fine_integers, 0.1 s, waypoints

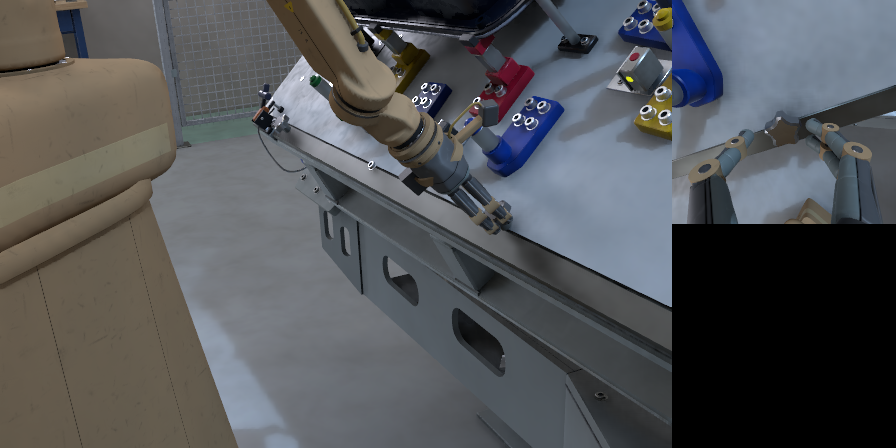R 319 -434 761, 53 -46 -72, -80 -56 -23, 52, tips 0 -38 123, 10 29 124, -10 29 124. Camera -496 -622 1061, 84 40 -35, 41 -91 -8
31908,-43391,76070,24138,-13893,11103,5218,0,-3807,12285,967,2851,12363,-967,2850,12363

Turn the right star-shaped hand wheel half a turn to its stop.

32379,-43826,75475,24137,-13853,11120,3690,0,-3007,12185,967,1968,12258,-967,1967,12258
